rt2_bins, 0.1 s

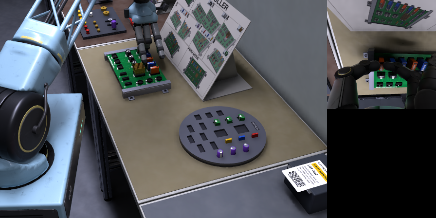R 316 805 50, 0 -7 -100, 31 -95 7, 6, tips 0 -15 157, 30 126 156, 0 14 159, -30 108 170. Camera 346 -684 919, 2 79 -62, 100 -3 0

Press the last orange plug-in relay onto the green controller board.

0 127 128 130 128 128 128 239 128 127 128 128 128 128 128 129 128 128 128 128
